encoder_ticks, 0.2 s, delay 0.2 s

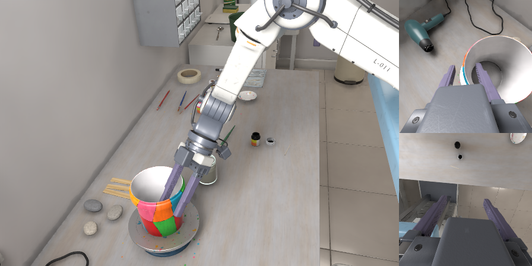R joints 38 0 129 0 51 -38, 504 -358 369, 0 0 -100, 0 -100 0, 80. L joints -19 55 99 -72 41 136, 789 172 161, 34 54 -77, 82 -57 -4, 44. Torso joints 787. Camera 547 680 738, 25 -78 -57, -96 -26 -6
2478,2043,3516,2048,2633,1618,80,1836,2677,3174,1227,2509,3597,44,787

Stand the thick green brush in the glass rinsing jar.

2478,2043,3516,2048,2633,1618,80,1826,2660,3184,1241,2515,3591,44,787
